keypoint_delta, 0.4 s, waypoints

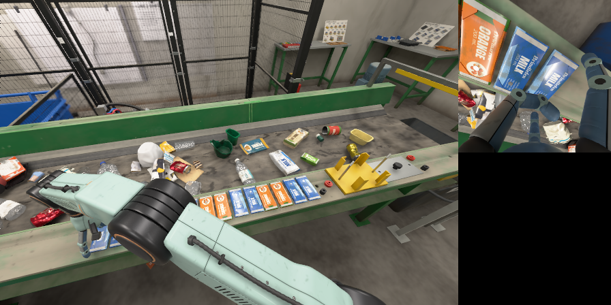R -433 611 224, 0 100 -1, -98 -1 -22, 118, tips 0 27 98, 76 43 144, -75 43 144. Base. Camera 639, 0 71 70, 100 0 0

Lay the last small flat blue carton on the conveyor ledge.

R525435494495499499504499501t500499497i500500500m500500500
